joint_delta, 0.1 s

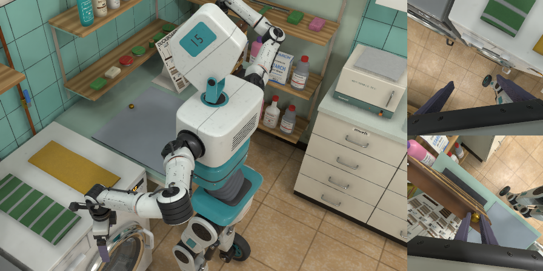R joints 134 78 -108 86 -83 116 154, 384 -522 1143, 0 -1 -100, -56 83 0, 26. L joints 55 135 -79 130 100 -64 35, 149 517 947, 0 0 -100, 64 -77 -1, 128. Torso joints 389. Base. Camera -519 990 2254, 38 -60 -71, -82 -57 5

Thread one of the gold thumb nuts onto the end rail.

R500500501501500501501515 B500500500
